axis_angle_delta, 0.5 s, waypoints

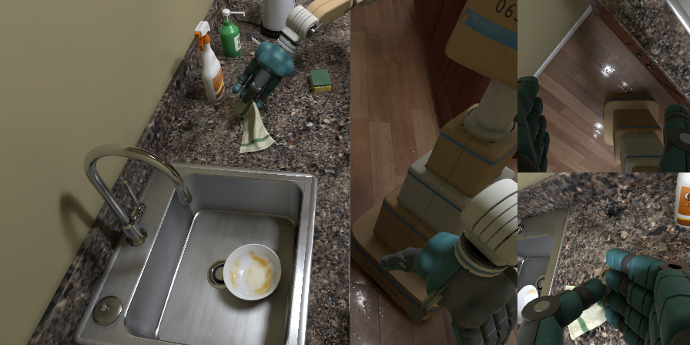R 536 -509 975, 71 -13 -69, -55 -71 -44, 0, tips 0 -11 176, 43 13 182, 14 13 182, -14 13 182, -43 13 182. L 651 242 1037, 0 0 -100, 0 -100 0, 156, tips 0 97 180, 43 -93 183, 14 -93 183, -14 -93 183, -43 -93 183. Camera 974 258 1650, -32 -56 -77, -81 58 -8

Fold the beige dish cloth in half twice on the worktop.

right position: 0.9 1.3 1.9; rotation: -0.66 0.08 0.74 0.3; thumb: 0.0 1.0 -0.4; index: 0.0 -0.5 -0.2; middle: 0.0 -0.5 -0.2; ring: 0.0 -0.5 -0.2; little: 0.0 -0.5 -0.2
left position: 0.0 0.0 0.0
